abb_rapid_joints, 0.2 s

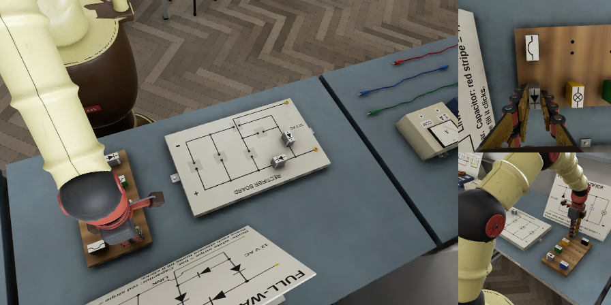R joints -6 30 25 75 0 49 93, 695 65 55, 0 0 -100, -100 -5 0, 19. Torso joints 259. Camera 883 170 743, -40 24 -88, 35 93 9
MoveAbsJ [-5.6,30.3,25.5,74.8,-0.2,49.4,93.1], vmax, fine, tool0;
g_MoveTo 18.9;
Set_torso [258.7];

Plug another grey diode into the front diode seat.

MoveAbsJ [-5.6,29.2,24.8,74.9,-0.2,50.9,93.1], vmax, fine, tool0;
g_MoveTo 0.0;
